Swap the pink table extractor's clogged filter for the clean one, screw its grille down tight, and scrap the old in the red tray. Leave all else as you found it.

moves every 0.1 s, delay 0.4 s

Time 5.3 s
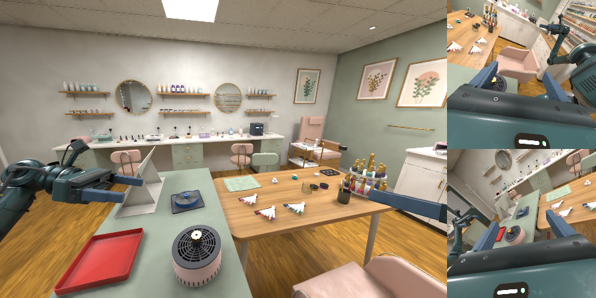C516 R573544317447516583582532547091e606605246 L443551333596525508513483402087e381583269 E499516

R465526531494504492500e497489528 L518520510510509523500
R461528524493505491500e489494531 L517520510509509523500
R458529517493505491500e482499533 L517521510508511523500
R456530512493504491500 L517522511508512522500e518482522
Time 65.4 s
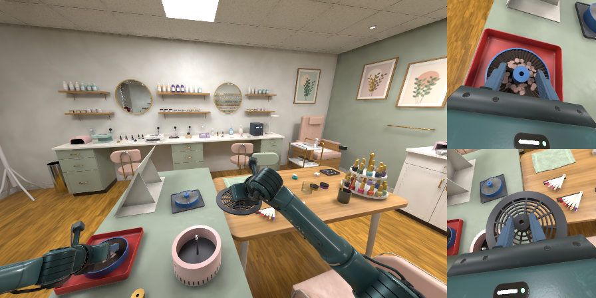C516 R509581371477564573595500530031e575588297 L388627357484565574598500521060e367552260 E499516

L463466487501488501500
L454473486501486501500
L450478486501484501500
L448480486501483500500
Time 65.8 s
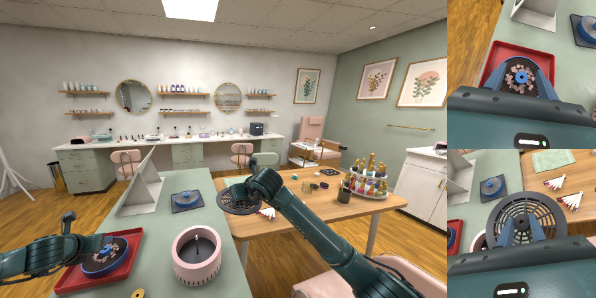C516 R509581371476564573595501530031e575588297 L386613354482565573597500524060e364549252 E499516

L450481487501484500500
L455483488501486501500
L463486489501488501500
L473490492500491501500
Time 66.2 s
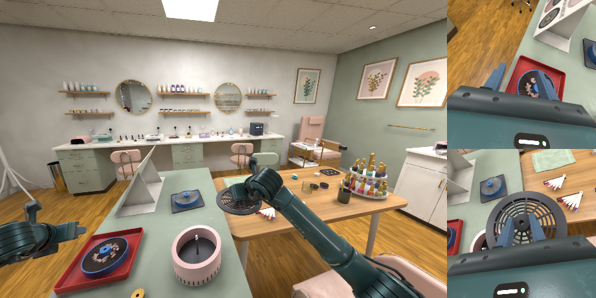C516 R509581371476564573595501530031e575588297 L368601348467564569590500543060e362549241 E499516

L482494495500494500500
L492497498
hold
hold
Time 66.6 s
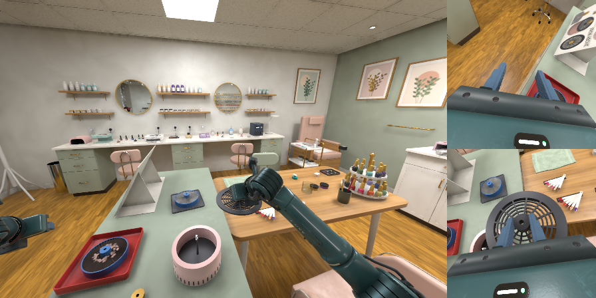C516 R509581371477564573595500530031e575588297 L349594343453563562579500561060e362550236 E499516

L500500500
hold
B500500494
B500500484
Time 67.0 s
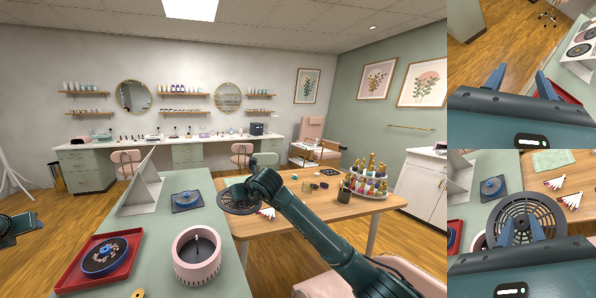C516 R509581371477564573595500530031e575588297 L344592342450563559576500565060e362550235 E499516

B500500472
B500500461
B500500451
B500500442
B500500434
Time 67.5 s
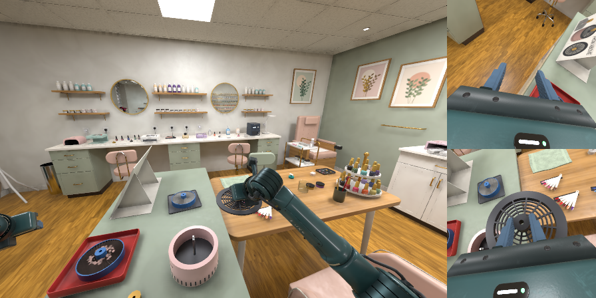C516 R509581371477564573595500530031e574588297 L344592342450563559576500565060e362550234 E499516

B500500428
B500500424
B500500421
B500500420
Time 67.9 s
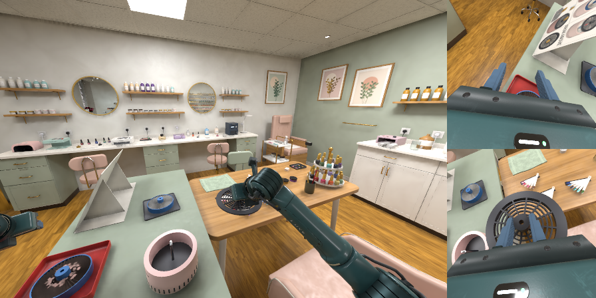C516 R509581371477564573595500530031e573588299 L344592342450563559576500565060e362550232 E499516

B500500420
B500500422
B500500428
B500500434
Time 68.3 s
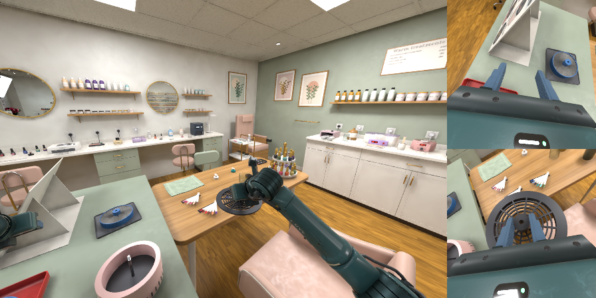C516 R509581371476564573595501530031e572588299 L344592342450563559576500565060e361550231 E499516

B500500441
B500500449
B500500459
B500500470
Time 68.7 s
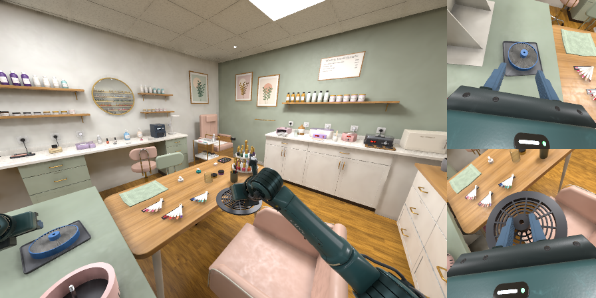C516 R509581371476564573595501530031e573588298 L344592342449563559576500565060e361550232 E499516

B500500482
B500500493
hold
hold
